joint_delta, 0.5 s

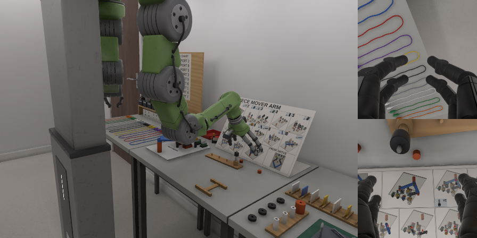R joints -11 -5 23 87 147 90 76, 578 -126 82, 50 -1 -87, 2 100 0, 126, tips 18 -73 147, 18 73 147, -18 73 147, -18 -73 147. L joints 66 -20 72 66 107 163 16, 236 550 195, 0 0 -100, -91 42 0, 30, tips 18 23 147, 18 -23 147, -18 -23 146, -18 23 147. Torso joints 764. Base. Camera -314 -778 480, 59 76 -25, 79 -61 2

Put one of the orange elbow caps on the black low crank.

R499511469471519440533469t500516499i500478499m500478499r500521499 L500500500500500500500499t500500500i500500500m500500500r500500500 B500500500
